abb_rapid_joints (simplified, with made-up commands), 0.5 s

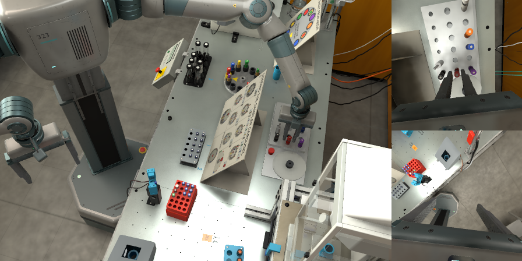R joints 109 41 -96 122 -74 88 -100, 493 -170 1304, 0 0 -100, 0 -100 0, 128. L joints 84 65 -122 63 -73 54 -48, 558 676 969, 1 0 -100, 67 74 0, 27. Torso joints 941. Base. Camera 1128 -26 2254, -50 24 -83, 44 90 0
T_ROB_R: MoveAbsJ [109.3,41.2,-96.1,121.7,-74.3,88.1,-100.5], v10, fine, tool0;
T_ROB_R: g_MoveTo 128.0;
T_ROB_L: MoveAbsJ [83.5,64.8,-122.2,63.3,-73.3,54.4,-48.4], v10, fine, tool0;
T_ROB_L: g_MoveTo 26.5;
Set_torso [940.9];
Set_base [0.0,0.0,0.0];

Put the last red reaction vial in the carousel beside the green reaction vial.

T_ROB_L: MoveAbsJ [85.6,66.0,-122.1,64.7,-74.2,56.2,-47.9], v20, fine, tool0;
T_ROB_L: g_MoveTo 0.4;
